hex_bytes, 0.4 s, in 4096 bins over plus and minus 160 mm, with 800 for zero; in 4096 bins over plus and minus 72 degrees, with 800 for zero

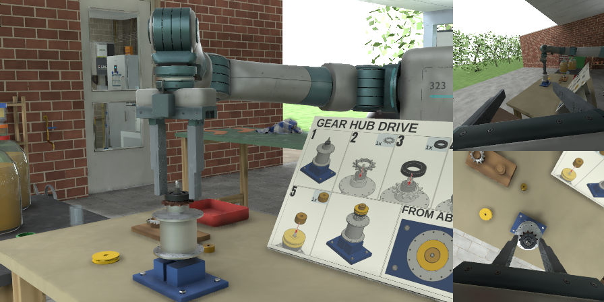R -83 170 856, 0 100 0, 88 0 -47, 56. L 550 31 535, -97 10 20, 20 -4 98, 128. Base. Camera 333, 0 12 99, 100 1 0

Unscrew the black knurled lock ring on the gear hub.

7FD8068068008018BB94A800800800800800800000800800800
